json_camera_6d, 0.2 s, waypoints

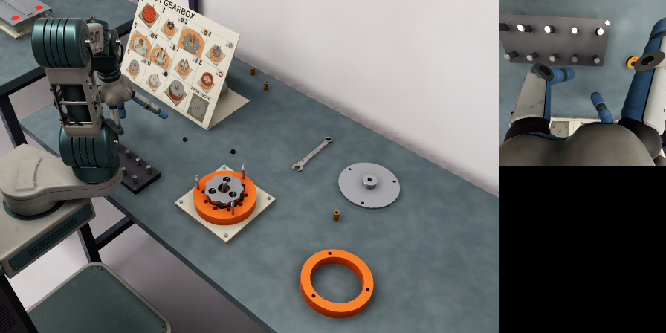R -365 -126 1531, 1 70 72, -9 -71 69, 49, tips 0 -33 158, 124 0 138, 0 36 158, -124 0 138. Base. Camera 1966, 0 -69 -72
{"arm": {"position": [-0.365, -0.126, 1.531], "rotation": [-0.996, 0.070, -0.060, -0.092, -0.713, 0.695], "gripper": 0.049, "thumb": [0.000, -0.033, 0.158], "index": [0.124, 0.000, 0.138], "middle": [0.000, 0.036, 0.158], "ring": [-0.124, 0.000, 0.138]}, "base": [0.000, 0.000, 0.000]}

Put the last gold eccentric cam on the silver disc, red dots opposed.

{"arm": {"position": [-0.414, -0.146, 1.563], "rotation": [-0.982, 0.133, -0.132, -0.187, -0.705, 0.684], "gripper": 0.039, "thumb": [0.000, -0.028, 0.158], "index": [0.123, 0.000, 0.138], "middle": [0.000, 0.030, 0.158], "ring": [-0.124, 0.000, 0.138]}, "base": [0.000, 0.000, 0.000]}
